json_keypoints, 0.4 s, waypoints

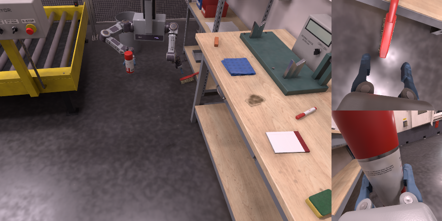R 546 -120 620, 100 8 0, 8 -100 0, 69. L 6 346 182, -8 39 -92, 98 19 0, 68. Base. Camera 2011 177 1658, -68 1 -73, -3 100 4
{"right": {"points": [426.4, -129.6, 620.3, 542.7, -76.3, 620.3, 549.4, -164.6, 620.0]}, "left": {"points": [15.1, 299.3, 292.0, 49.1, 354.6, 181.8, -37.3, 337.6, 181.8]}, "base": [0.0, 0.0, 0.000]}

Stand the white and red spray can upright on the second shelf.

{"right": {"points": [426.7, -129.9, 622.6, 543.0, -79.2, 620.8, 549.6, -161.3, 620.7]}, "left": {"points": [18.1, 290.1, 287.5, 52.6, 343.8, 176.7, -33.9, 326.7, 176.6]}, "base": [0.2, -0.1, 0.000]}
